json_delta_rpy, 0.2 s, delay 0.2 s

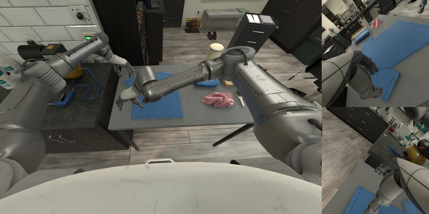R 458 148 98, 0 1 -100, 3 100 1, 104, tips 9 -10 133, 25 112 135, 6 113 135, -11 113 131. L 746 222 84, 0 0 -100, 0 100 0, 45, tips 14 -20 134, 25 -81 135, 6 -81 135, -11 -82 131. Base. Camera 127 -1 613, 54 -3 -84, -5 -100 0

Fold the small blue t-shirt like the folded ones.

{"right": {"rotation": {"roll": -0.2, "pitch": 0.0, "yaw": 0.1}}}
